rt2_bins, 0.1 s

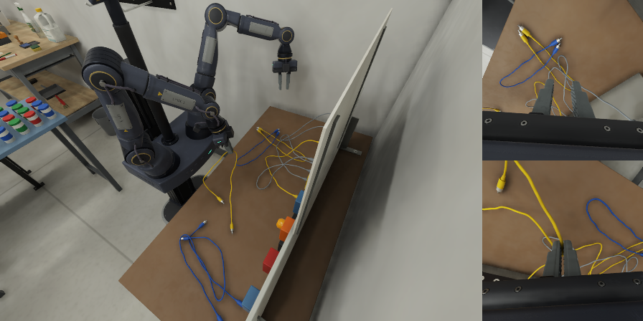R 343 22 988, 22 12 -97, -50 87 -1, 3. L 379 464 1057, 17 -25 -95, 83 55 0, 25. Base. Camera 753 -469 1652, -39 53 -76, 85 53 -6

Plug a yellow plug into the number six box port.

0 124 136 111 127 129 128 255 128 128 128 128 128 128 198 128 128 128
